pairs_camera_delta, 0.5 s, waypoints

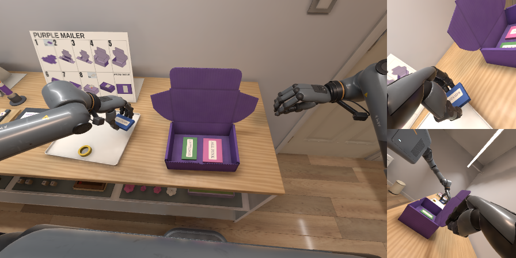R 291 -57 553, -57 46 68, -82 -37 -44, 0, tips 15 48 122, 24 53 125, 6 53 125, -13 52 121. L -266 -32 623, -3 58 82, -47 72 -52, 45, tips 17 -14 124, 26 -75 125, 6 -75 125, -15 -75 121. Base. Camera 1405, 0 -59 -81

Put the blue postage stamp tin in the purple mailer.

R: position x=+0 y=+0 z=+0 thumb thumb_x=+3 thumb_y=+12 thumb_z=-5 index index_x=-1 index_y=-12 index_z=-5 middle middle_x=+0 middle_y=-6 middle_z=-3 ring ring_x=+0 ring_y=+0 ring_z=+0 | L: position x=+115 y=+37 z=-61 rotation rx=-0.3 ry=+20.4 rz=+27.8 grip=-15 thumb thumb_x=+1 thumb_y=-16 thumb_z=-2 index index_x=-1 index_y=+7 index_z=-1 middle middle_x=+0 middle_y=+6 middle_z=-1 ring ring_x=+0 ring_y=+2 ring_z=-1 | base forward=+0 left=+0 turn_left=+0.0
